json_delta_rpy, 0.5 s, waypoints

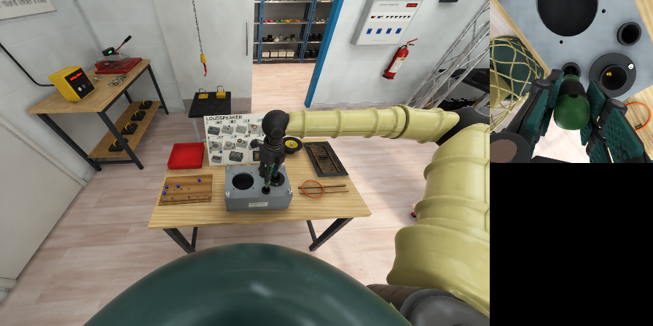R 531 -139 259, -1 -1 -100, 61 -80 0, 30. Base. Head -5 48. Camera 129 -8 777, 67 -6 -74, -9 -100 0

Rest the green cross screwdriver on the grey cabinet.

{"arm": {"position": {"x": -1.7, "y": -2.4, "z": -44.8}, "rotation": {"roll": 1.6, "pitch": -0.8, "yaw": -0.5}, "grip": 0.00}, "head": {"pan": 0.1, "tilt": 0.0}}
